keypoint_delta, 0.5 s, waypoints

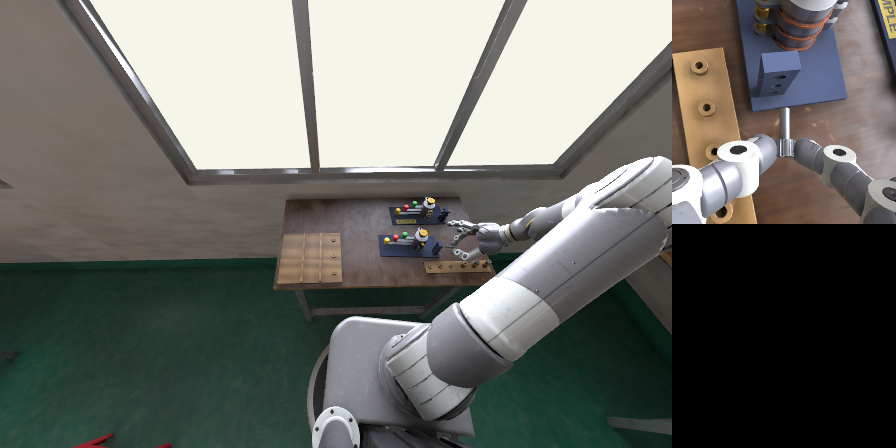R 476 766 450, -45 86 24, 24 -14 96, 10, tips 0 -17 175, 30 95 176, 0 16 177, -30 95 176. Base. Camera 1597, 0 81 59, 100 0 0

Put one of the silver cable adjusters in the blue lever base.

R506538514474485490464487473t500515494i500500500m500478490r500500500 B500500500
